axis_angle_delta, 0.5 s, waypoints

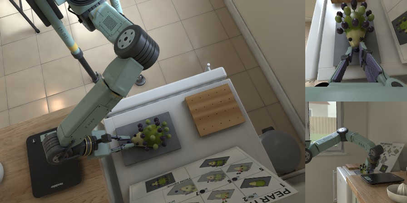R 678 -181 899, 26 64 -72, 93 -38 0, 17. Base. Camera 861 -132 1699, -30 14 -94, 59 81 -6

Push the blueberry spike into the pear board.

position: -0.1 -0.2 0.3; rotation: -0.81 0.45 0.37 0.1; gripper: 2.4
base: 0.0 0.0 0.0
